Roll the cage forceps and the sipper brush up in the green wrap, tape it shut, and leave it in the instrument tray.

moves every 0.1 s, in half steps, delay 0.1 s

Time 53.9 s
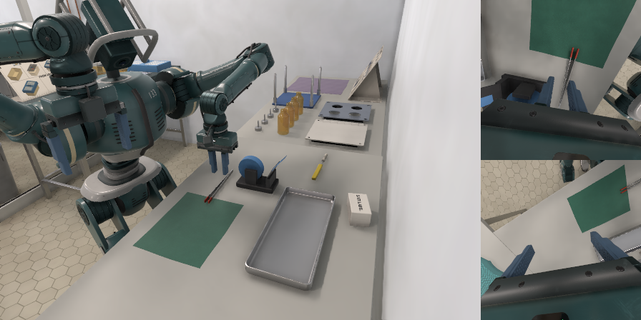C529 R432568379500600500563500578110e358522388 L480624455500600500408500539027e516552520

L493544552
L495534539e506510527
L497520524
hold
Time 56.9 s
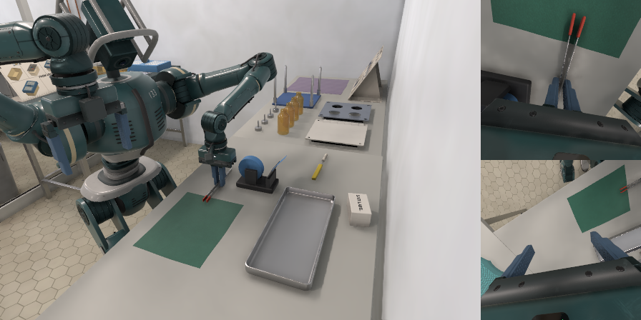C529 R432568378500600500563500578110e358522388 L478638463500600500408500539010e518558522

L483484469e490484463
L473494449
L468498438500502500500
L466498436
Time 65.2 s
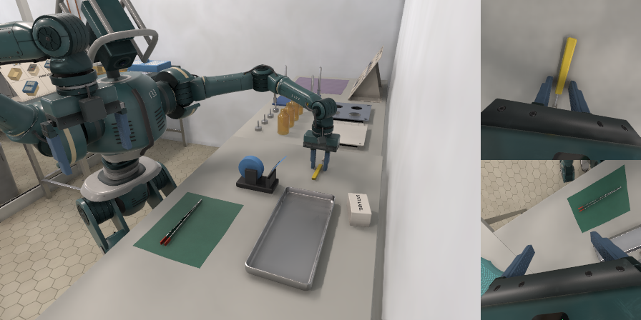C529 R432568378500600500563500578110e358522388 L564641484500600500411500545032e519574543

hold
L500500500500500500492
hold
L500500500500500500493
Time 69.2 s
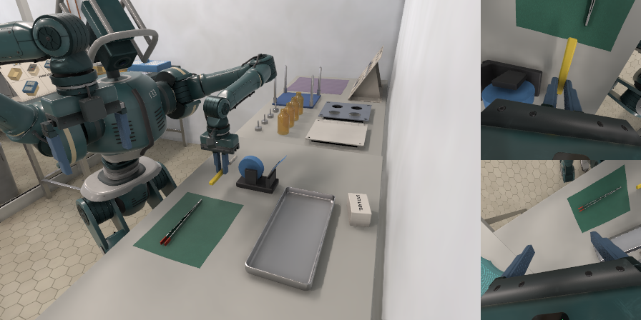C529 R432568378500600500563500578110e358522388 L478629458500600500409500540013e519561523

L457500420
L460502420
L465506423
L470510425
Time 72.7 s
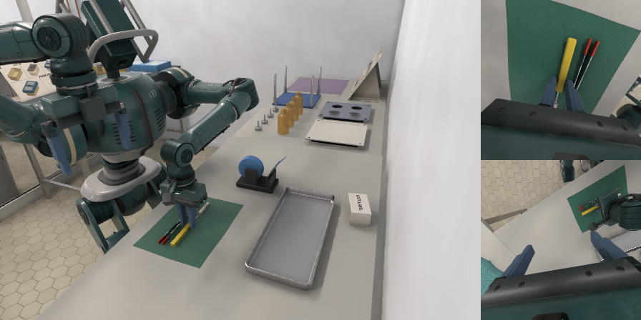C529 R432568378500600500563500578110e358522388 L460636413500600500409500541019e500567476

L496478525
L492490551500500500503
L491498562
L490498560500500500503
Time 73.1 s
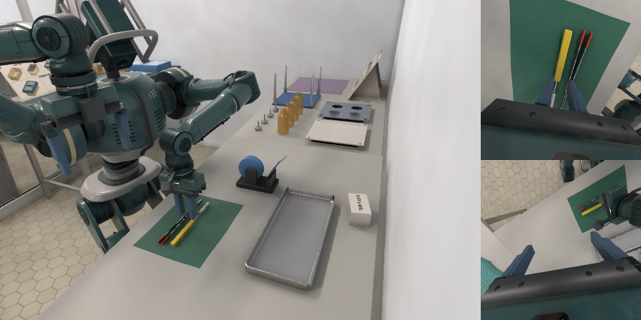C529 R432568378500600500563500578110e358522388 L459633420500600499409500541026e503563481

L489500562
L488500565503500500504
L488500567
L488500565500500500503
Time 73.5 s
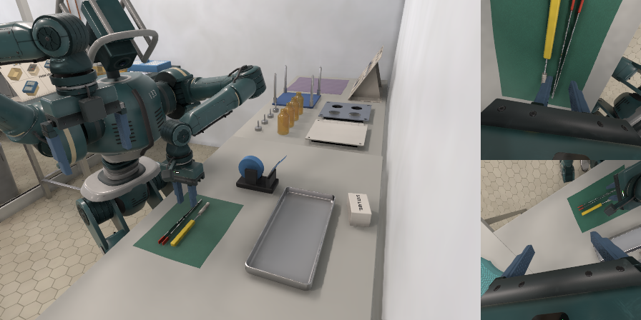C529 R432568378500600500563500578110e358522388 L457633433500600500409500541033e507561487

L488500565500500500500
L489500559
L494500538
hold
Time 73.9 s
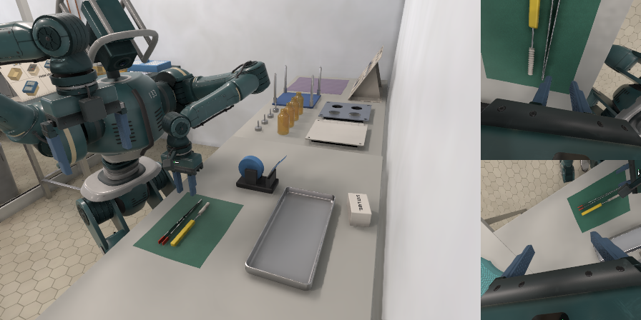C529 R432568378500600500563500578110e358522388 L454633445500600500409500541036e510560493

L500500500
hold
hold
R501500501501500499500
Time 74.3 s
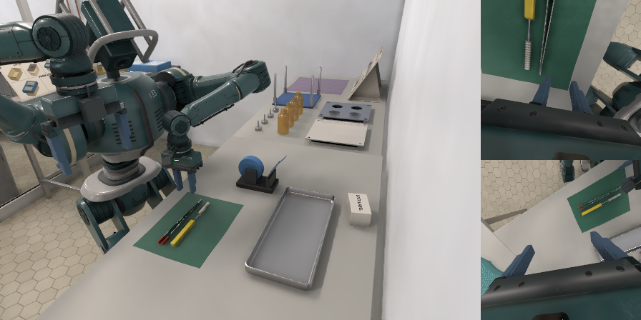C529 R432568378500600500563500578110e358522388 L454633446500600500409500541036e510560493

R501498504503502494500
R504498507509506489500e484502501
R505494512514510482500e476502503
R508490515518514478500e467506503
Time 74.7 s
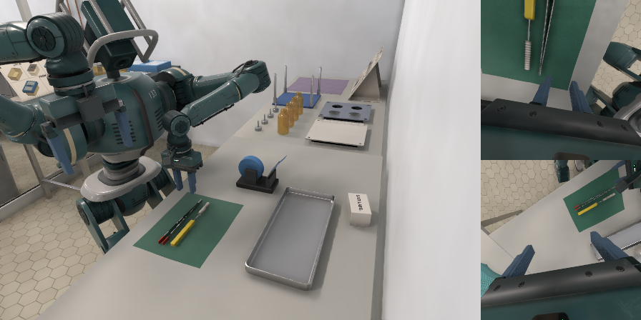C529 R432567380508600505566491575110e355522388 L454633446500600500409500541036e510560493

R512486519523518471500e460512501
R516480523529520466500e453516499
R519470526534524461500e446522500
R521458527542526454500e442528501
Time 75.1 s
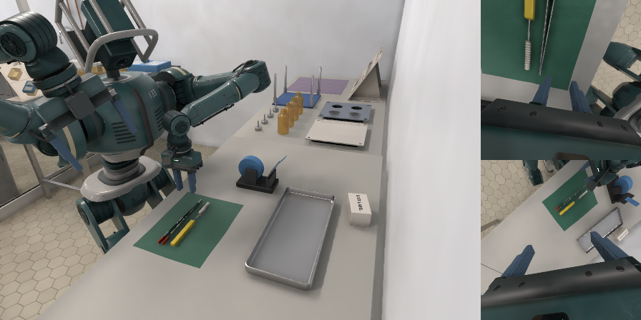C529 R435563385532592522570462560110e346525388 L454633446500600500409500541036e510560493

R524444527549530450500e439536501
R524428521555532447500e439542498
R522412515564536445500e438550497
R515400505572536445500e439558496
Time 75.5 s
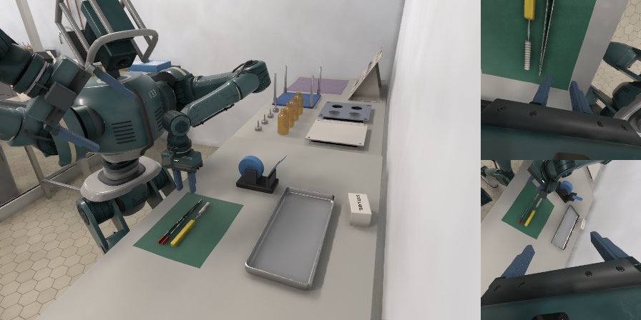C529 R440549389569560540557421521110e333534388 L454633446500600500409500541036e510560493

R506390492582536445500e444568492
R497384476590534445500e450576489
R486388458596530448500e460580485
R480398442606526453500e470586482
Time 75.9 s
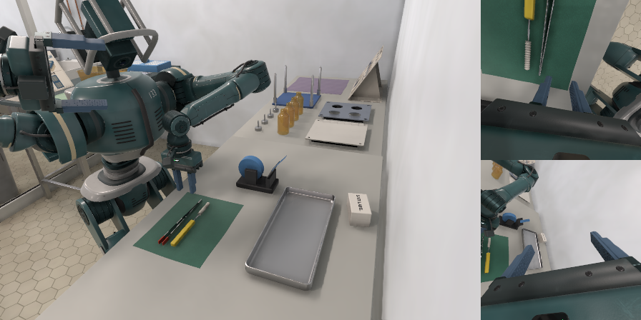C529 R439523383593494537516417447110e322548386 L454633446500600500409500541036e510560493

R477416429612520460500e481588476 L500500500
R480444418619512468500e493590471
R493476415623504478500
R511514414625496489500
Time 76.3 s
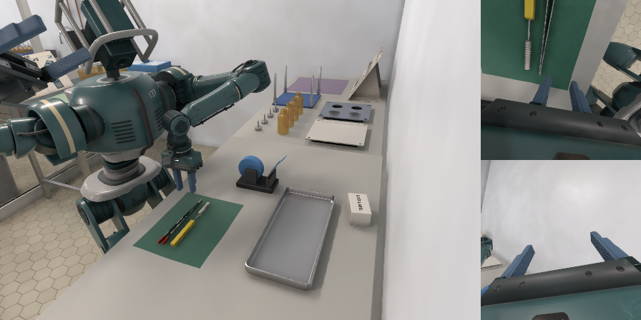C529 R437513366589456506500485401110e320566381 L454633446500600500409500541036e510560493

R531548421623494502500
R547578427620492513500
R559602443614492521500
R564624461612494528500e547540468 Le500502500
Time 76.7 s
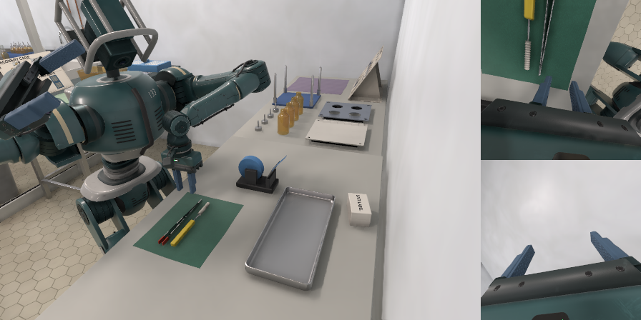C529 R445528354593469481502558418110e327578374 L454633446500600500409500541036e510560493

R566634489605494535500e548528470
R563638519597494542500e550516471
R556640544590494548500e555510472
R544638566582494552500e555502474
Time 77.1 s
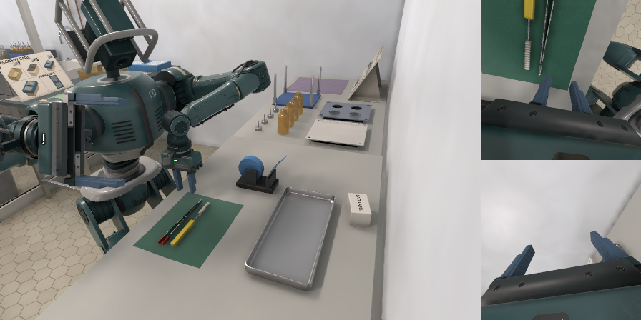C529 R458556356597512478482595475110e338583368 L454633446500600500409500541036e510560493

R529632579574496557500e554496476
R510622585562498560500e556490479
R491610589551500562500e553486481
R476600587542502564500e552480483
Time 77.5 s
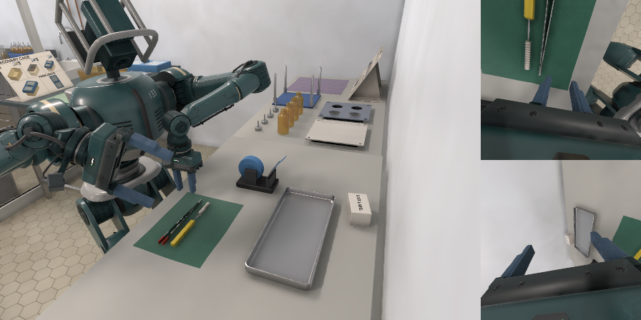C529 R460584376578562498439577521110e349581364 L454633446500600500409500541036e510560493

R461586579532504565500e550474487 Le500496500
R450572567522506563500e546474491
R443558557514506560500e541472492
R441546545509506554500e537470496
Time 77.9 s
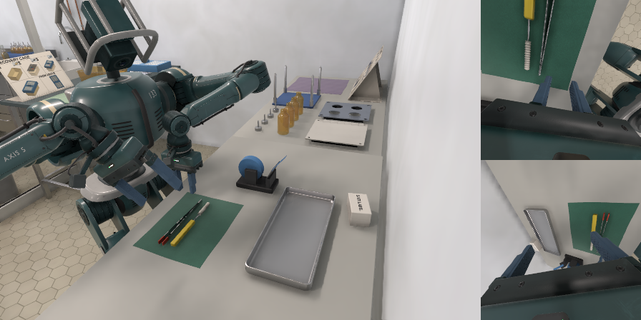C529 R452597388549587506417545533110e358576362 L454633446500600500409500541036e510560493

R440534535503508551500e531472496
R442526526499508547500e530476497
R447516519497506541500e527476500
R451512512496506534500e521478502
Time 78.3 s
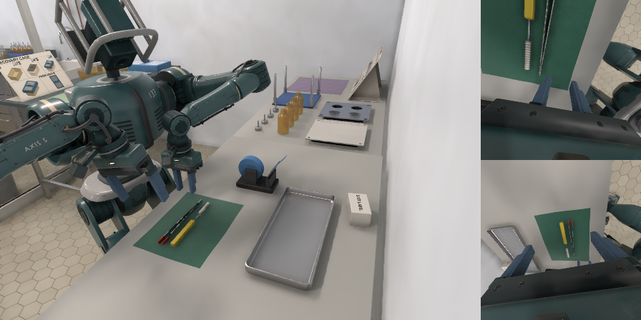C529 R440603394518598504409515538110e364570361 L454633446500600500409500541036e510560493

R460506507496506528500e518482502
R470502506496504522500e514486501
R479502503496502517500e511490501
R487500501
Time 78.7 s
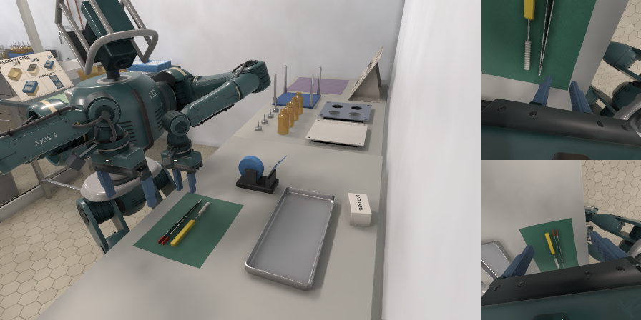C529 R432604395500600501408500540110e367567362 L454633446500600500409500541036e510560493

hold
R500500500500500500500
hold
hold
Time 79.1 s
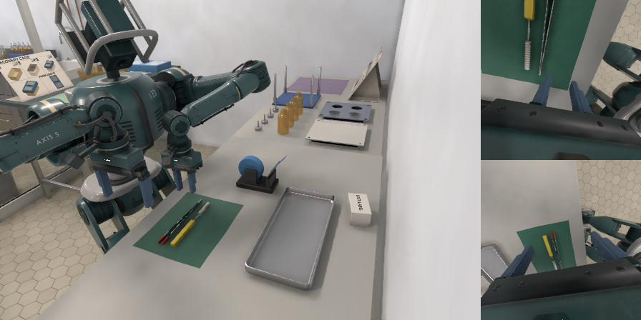C529 R432604395500600501408500540110e367567362 L454633446500600500409500541036e510560493

R500510503500500500493
R501522507500500500483
R504534510
R504540510500500500481
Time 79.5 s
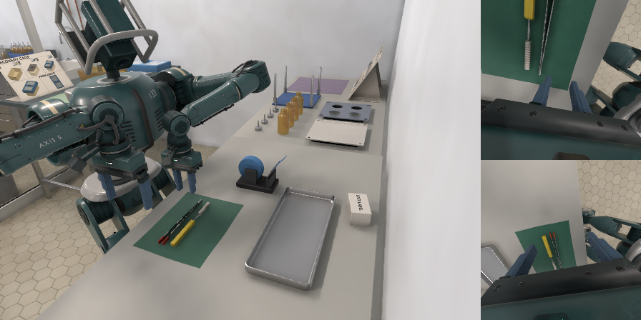C529 R432608396500600500409500540093e368569362 L454633446500600500409500541036e510560493

R504544513
R502548514500500500483
R503550516
R502552514500500500484
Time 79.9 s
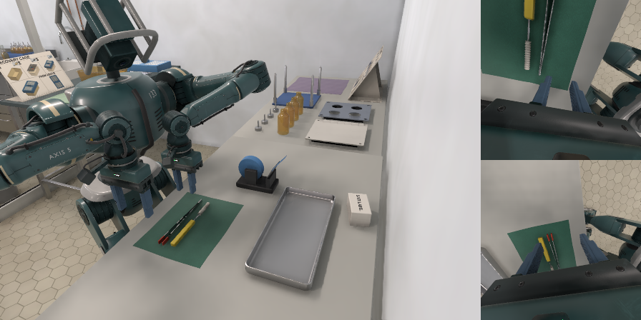C529 R433618399500600500409500540067e369573361 L454633446500600500409500541036e510560493

R504552513
R504550513500500500487
R504546513e510512499
R503540516500500500491
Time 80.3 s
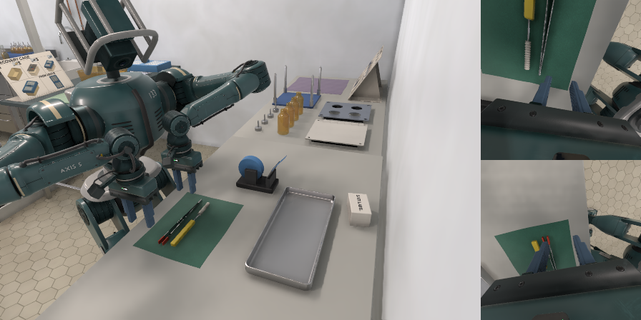C529 R434628402500600501409499540045e371576361 L454633446500600500409500541036e510560493

R504534513
R501528510
R501514504
hold
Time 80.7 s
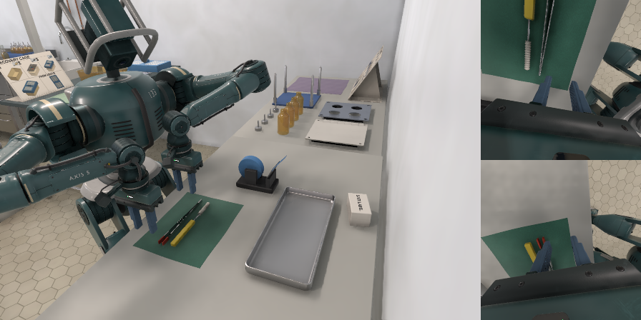C529 R434634404500600500409500540038e373579361 L454633446500600500409500541036e510560493

R500500500
hold
R500502500 L500502500500500500504
R501512499 L499512501
R503522500 L497526503
R503526500 L494532503
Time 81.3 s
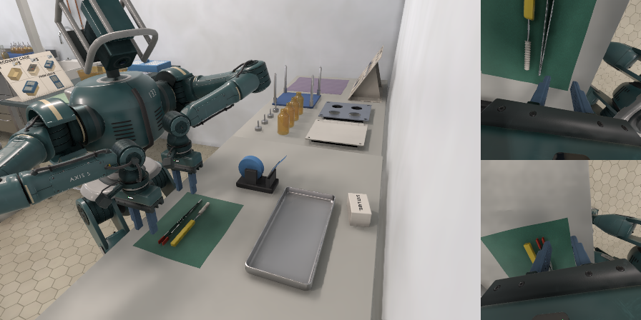C529 R435636404500600500409499540038e373580361 L454635446500600500409500540040e510561492

R503524500 L494530503
R503518500 L496522501
R503514500 L499514501
R500510500 L500510500500500500503
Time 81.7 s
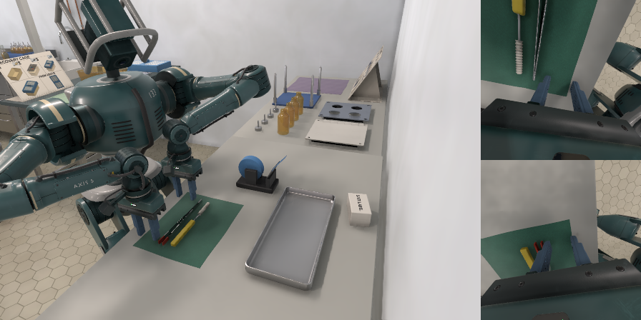C529 R435640404500600500409500540038e374582361 L453640446500600500409500541040e510564491

R500508500 L500508500
hold
R500502500 L501502499500500500497
hold
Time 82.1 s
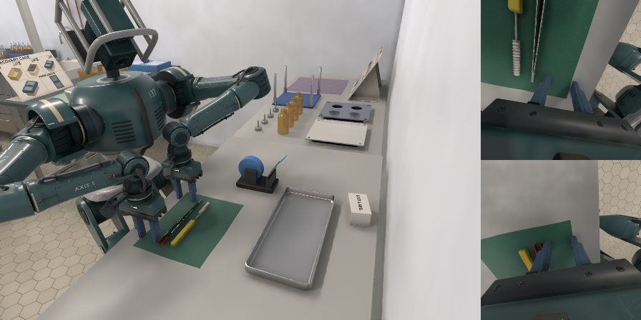C529 R435641404500600500409500540038e374582361 L453641446500600500409500541039e510564490

hold
hold
hold
R500502500500500500494 L500502500500500500495
R500504500
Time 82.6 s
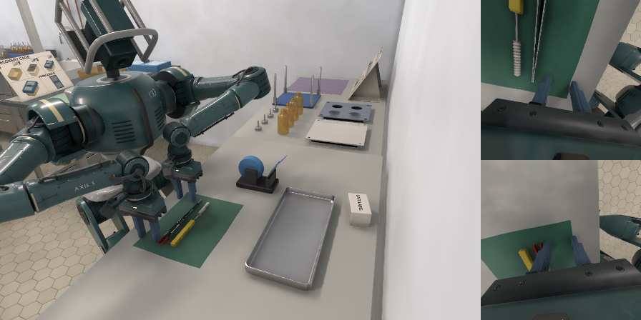C529 R435641404500600500409500540038e374582361 L453641446500600500409500541033e510564490

hold
hold
R499504499500500500494 L500502500500500500493
hold
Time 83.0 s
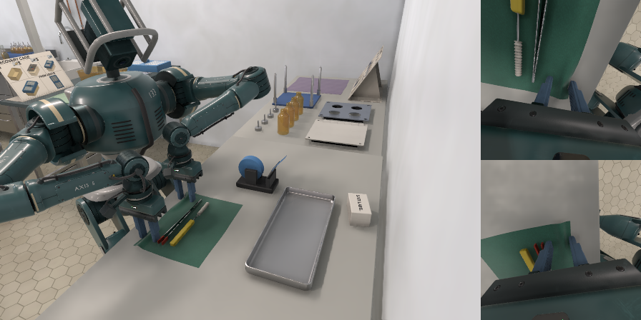C529 R435641404500600500409500540026e374582361 L453641446500600500409500541025e510564490

hold
R500504500
R500504500500500500494 L500502500501500501495
hold
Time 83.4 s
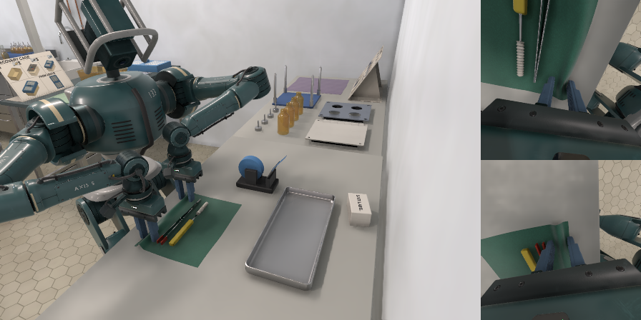C529 R435641404500600500409500540020e374582361 L453641446500600500409500541020e510564490

hold
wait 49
R500502500500500500495 L500502500500500500495
hold
R500502500500500500495
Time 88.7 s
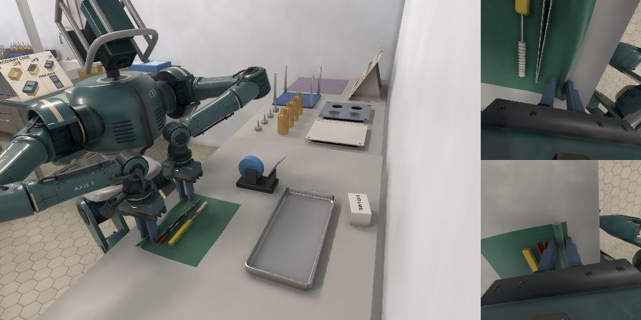C529 R435641404500600500409500540015e374582361 L453641446500600500409500541016e510564490

L500502500500500500495
R500502500500500500497
L500502500500500500497
R500502500501500501497
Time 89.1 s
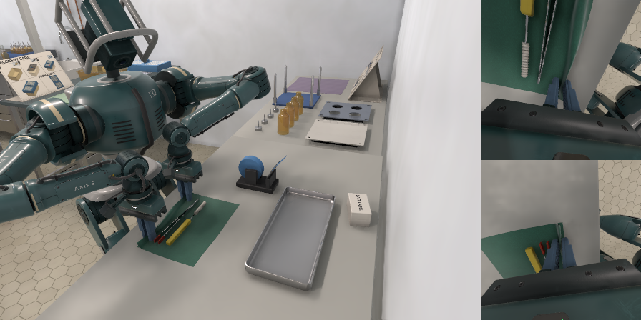C529 R435641404500600500409500540007e374582361 L453641446500600500409500540006e510564490

L500502500500500500497
hold
hold
R501498499500500500497 L500496500
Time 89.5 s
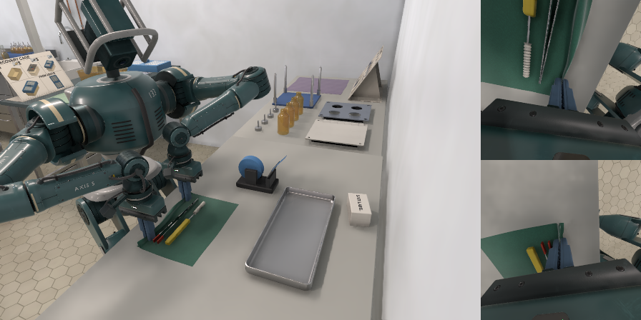C529 R435641404500600501409500540002e374582361 L453641446500600500409500540002e510564490

R501494499 L503492500
R503490497 L503488500500500500505
R503488497500500500505 L504488499
R506486497 L506488497
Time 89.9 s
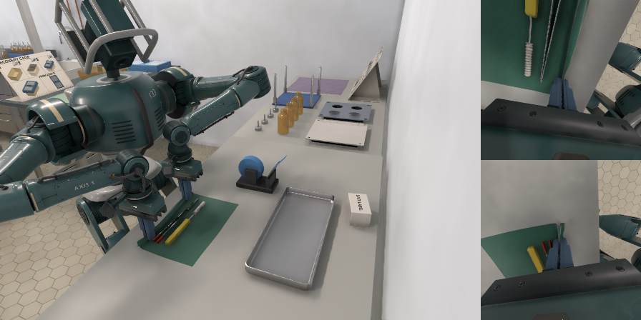C529 R435640404500600501409500540002e374581361 L453639446500600500409500540002e510563491

R509486498 L509488495
R512486495 L509486495
R512486495 L510486493
R513486494 L513488494
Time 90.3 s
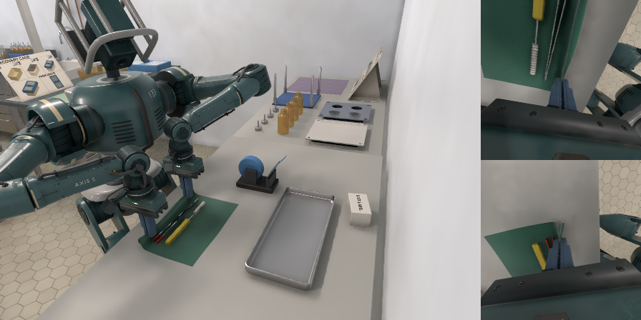C529 R438636403500600501409500540002e375580361 L455636445500600500409500541002e511562493

R516488494 L516490494
R517490492 L517492492
R517494492 L517492492
R517498492499500499500 L516496491
